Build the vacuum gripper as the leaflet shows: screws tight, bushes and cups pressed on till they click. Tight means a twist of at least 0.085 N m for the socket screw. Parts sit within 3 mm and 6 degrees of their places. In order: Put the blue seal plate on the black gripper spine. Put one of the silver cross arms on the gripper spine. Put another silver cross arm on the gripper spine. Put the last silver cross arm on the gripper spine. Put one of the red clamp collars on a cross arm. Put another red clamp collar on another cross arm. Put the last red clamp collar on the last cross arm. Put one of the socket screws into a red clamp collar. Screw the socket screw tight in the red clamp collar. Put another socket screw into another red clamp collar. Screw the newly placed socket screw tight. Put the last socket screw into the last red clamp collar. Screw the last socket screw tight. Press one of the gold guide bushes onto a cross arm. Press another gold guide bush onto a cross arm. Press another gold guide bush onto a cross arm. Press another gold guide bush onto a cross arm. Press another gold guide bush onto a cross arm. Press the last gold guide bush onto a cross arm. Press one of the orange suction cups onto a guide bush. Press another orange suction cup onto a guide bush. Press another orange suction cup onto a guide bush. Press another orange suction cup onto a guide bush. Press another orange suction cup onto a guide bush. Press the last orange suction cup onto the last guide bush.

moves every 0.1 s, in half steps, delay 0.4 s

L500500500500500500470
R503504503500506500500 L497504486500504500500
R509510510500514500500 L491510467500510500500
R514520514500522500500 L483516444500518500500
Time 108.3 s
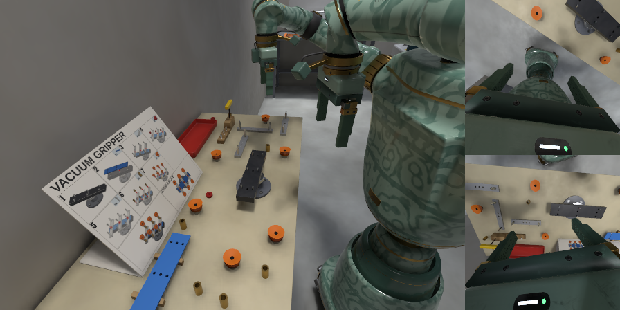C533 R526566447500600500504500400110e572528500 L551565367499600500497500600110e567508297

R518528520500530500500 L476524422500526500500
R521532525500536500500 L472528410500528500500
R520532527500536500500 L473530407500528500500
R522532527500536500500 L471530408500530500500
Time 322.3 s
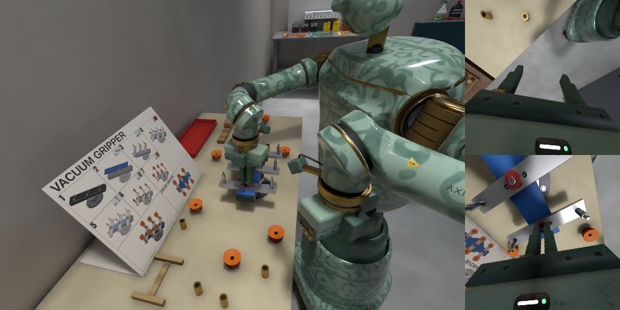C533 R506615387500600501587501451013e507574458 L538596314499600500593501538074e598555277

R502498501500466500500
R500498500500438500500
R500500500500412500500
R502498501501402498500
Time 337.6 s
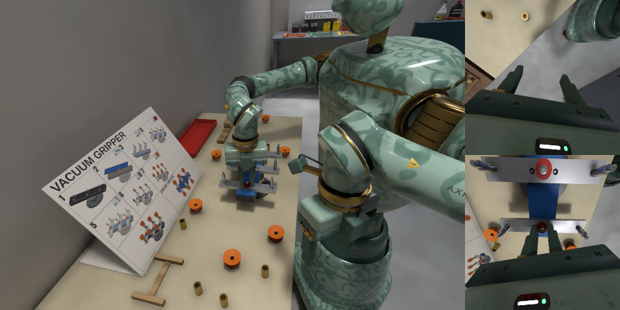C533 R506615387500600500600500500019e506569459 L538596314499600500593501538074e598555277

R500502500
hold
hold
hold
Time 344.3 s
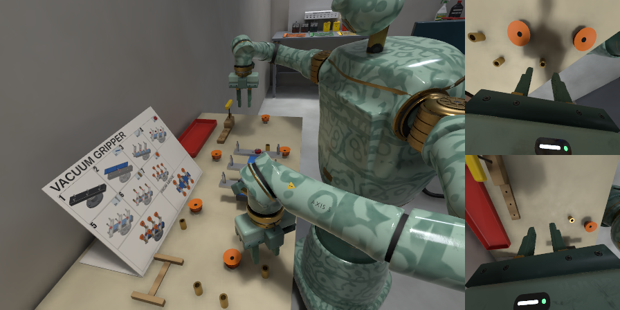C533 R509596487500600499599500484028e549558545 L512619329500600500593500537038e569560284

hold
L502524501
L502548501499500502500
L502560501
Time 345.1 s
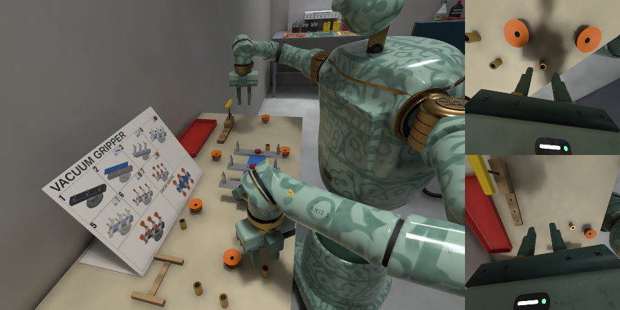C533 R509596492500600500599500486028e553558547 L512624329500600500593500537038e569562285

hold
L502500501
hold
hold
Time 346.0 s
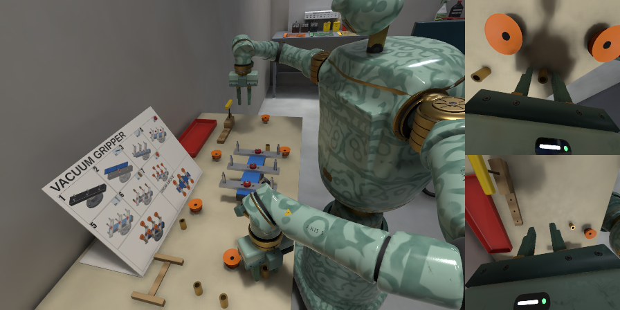C533 R509596491500600500599500486028e553558547 L512636329500600500593500537038e568567285

L502488501
L502468501
L502444507
L504424518
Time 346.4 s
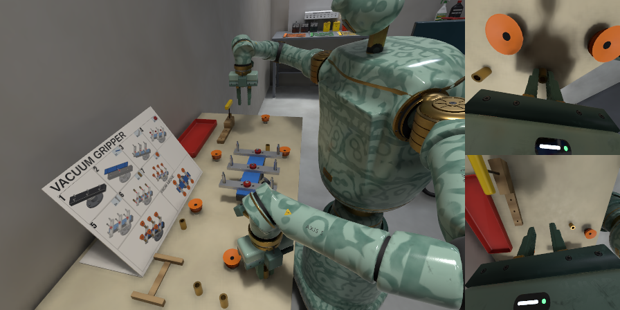C533 R509596491500600500599500486028e553558547 L512636329500600500593500537016e568567285

L509418533
L513422550501502498500
L516430566
L516442577499502497500e459454525
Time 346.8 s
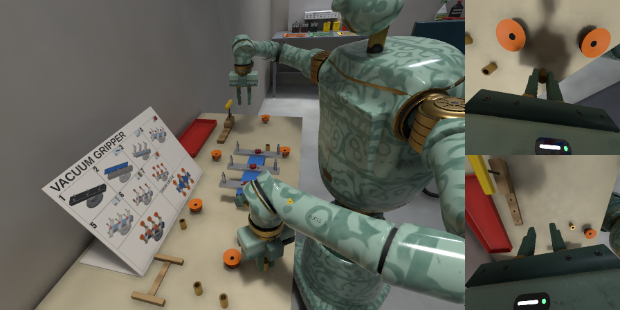C533 R509596491500600500599500486028e553558547 L512627330499600500593501537016e568565285

L518452582
L519458586
L519466591
L520474593500502500500
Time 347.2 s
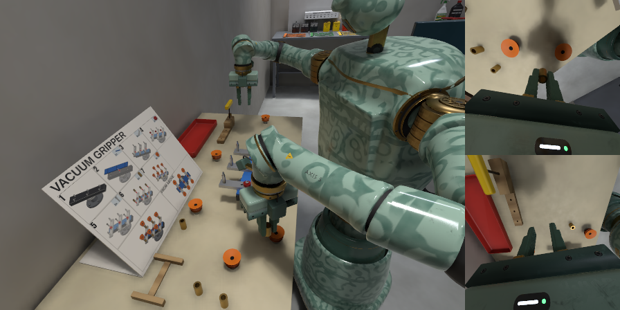C533 R509596491500600500599500486028e553558547 L515611342499600500593501536016e564556287

L521478591
L519482591
L518488577
L513494556
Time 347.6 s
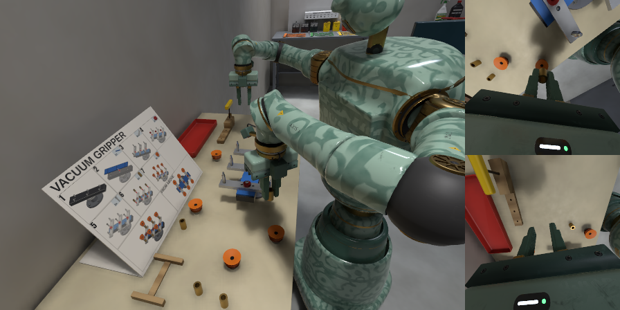C533 R509596491500600501599500486028e553559547 L519602362500600499594501535016e553547296

L507496533
L503498514
hold
hold
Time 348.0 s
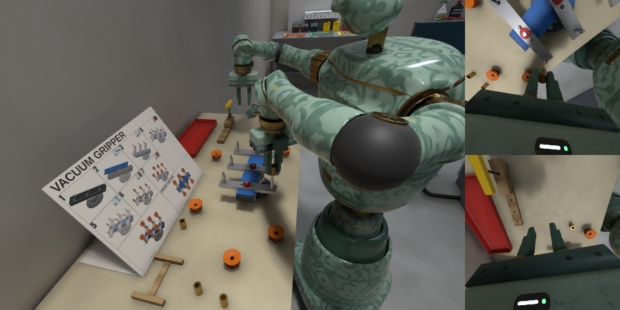C533 R509596492500600500599500486028e553559547 L522599380499600499594501534016e542540310

L501500498500502500500
hold
hold
hold
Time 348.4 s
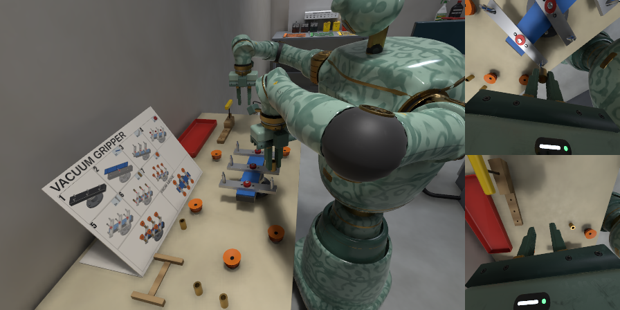C533 R509596491500600500599500486028e553559547 L523599383499600500594501534016e540539313

hold
hold
L501498498
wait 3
L498518499502500501500
L496536499
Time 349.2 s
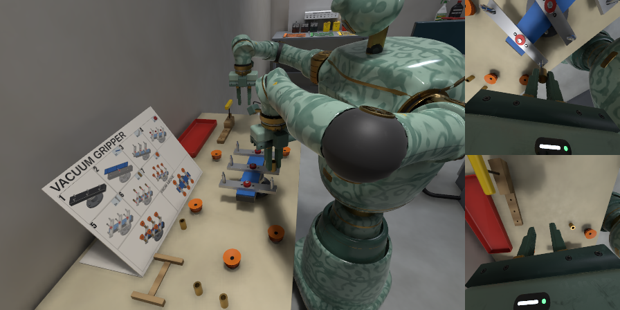C533 R509596491500600500599500486028e553559547 L523599383499600500594501534016e540539313

L498536499
L500528500
L502522501
L501520498
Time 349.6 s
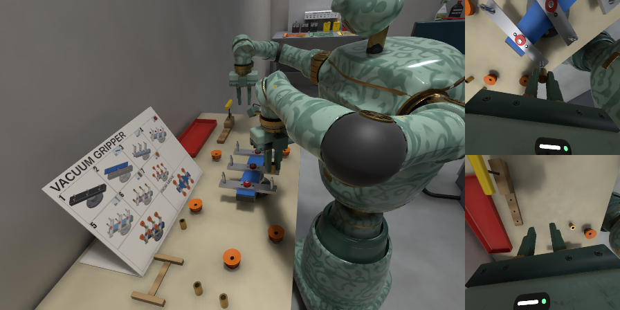C533 R509596492500600500599500486028e553559547 L522602382499600500594501534016e540540313

L501524498
L502530501
L502530501
L500524500
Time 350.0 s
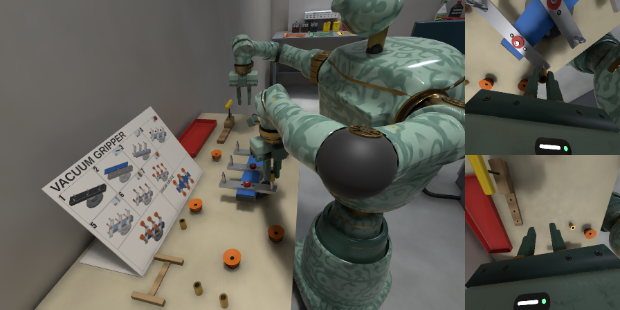C533 R509596491500600500599500486028e553559547 L522608382499600500594501534016e539545312

L500520500
L500522500
L500522500
hold
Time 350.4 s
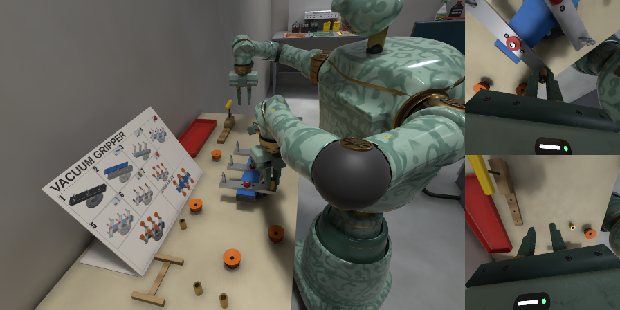C533 R509596491500600500599500486028e553559547 L522615382499600500594501534016e538550312

hold
hold
L500514500
L500508500
L500502500
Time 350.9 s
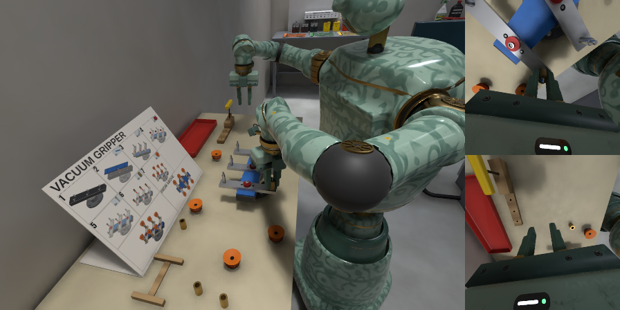C533 R509596491500600500599501486028e553559547 L522615382499600501594501533016e538551312

L500496500
L500494500
hold
hold
L500494500500500500522
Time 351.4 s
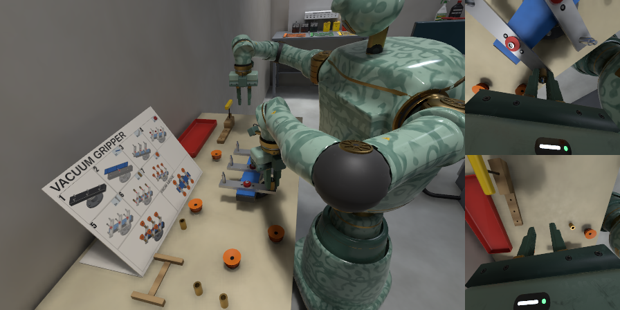C533 R509596491500600500599500486028e553559547 L522615382499600501594501533016e538551312

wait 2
L502500501
L502490501
L502468501
L498448493
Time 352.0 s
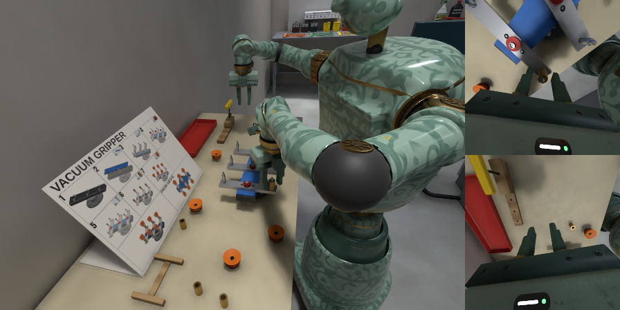C533 R509596491500600500599501486028e553559547 L522614382499600501594501534038e538550312

L492438482
L479450458
L465478429e535510451
L457500411
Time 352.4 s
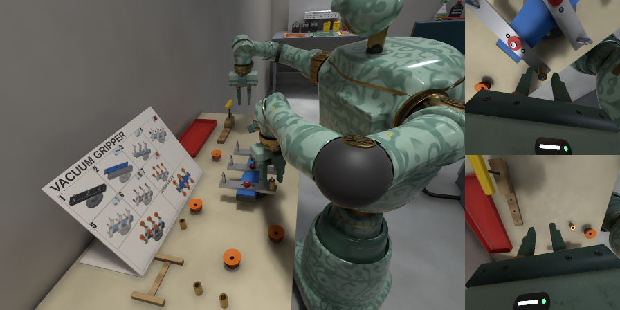C533 R509596491500600500599500486028e553559547 L522611382499600501594501534038e538547312

L454514406
L454520408
L454524408
L454526408
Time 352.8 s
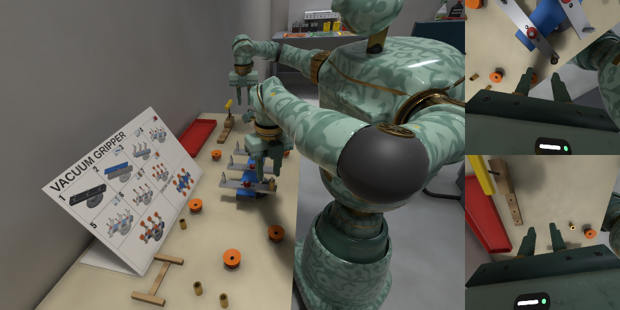C533 R509596492500600500599500486028e553559547 L517601373499600501594501534038e544544305

L454528408
L453530410
L453532410
L453534410
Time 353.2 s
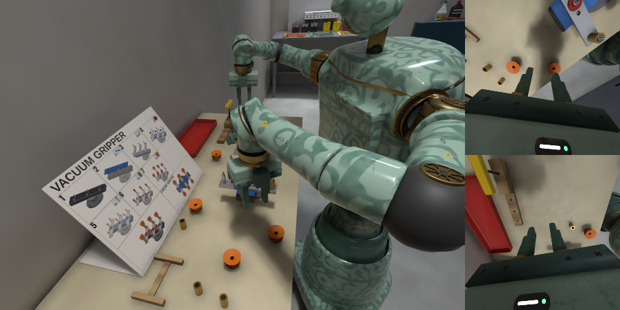C533 R509596492500600500599500486028e553559547 L507605352500600501594500534038e553550295

L455534410
L462530424
L472522444499502504500
L482514468
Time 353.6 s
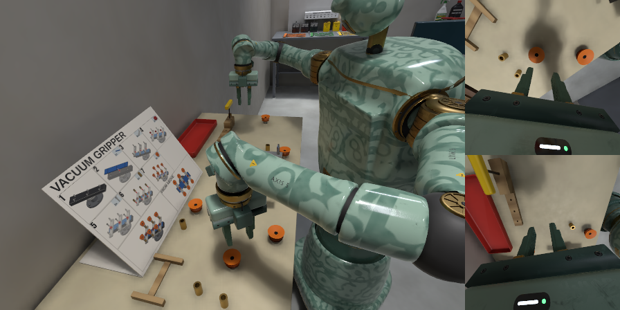C533 R509596491500600500599501486028e553559547 L497612332501600501594499534038e557557291

L492506486
hold
hold
hold
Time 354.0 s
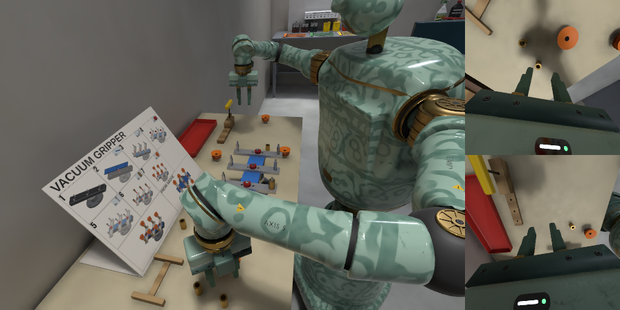C533 R509596491500600500599500486028e553559547 L489618315500600501594499533038e557561291

hold
L502524501
L504550501
L502562501
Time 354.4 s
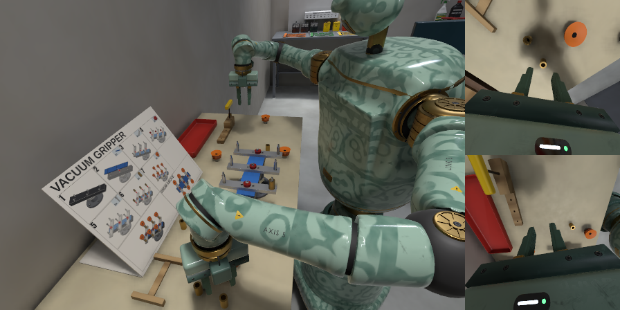C533 R509596491500600500599500486028e553559547 L488619313500600500595500533038e557562291

L502562501
L502550501498500499500
L502532501
L502514501
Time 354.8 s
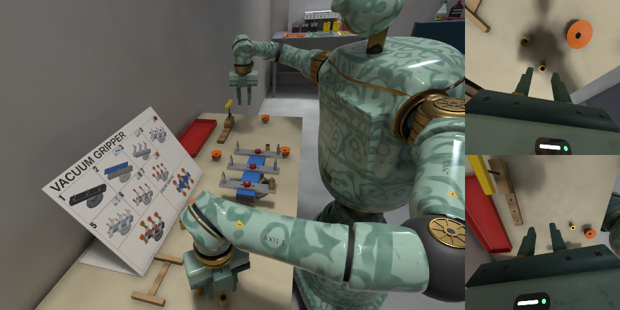C533 R509596491500600500599500486028e553559547 L489626313500600500595500533038e557565291

hold
hold
hold
L500500500500500500462
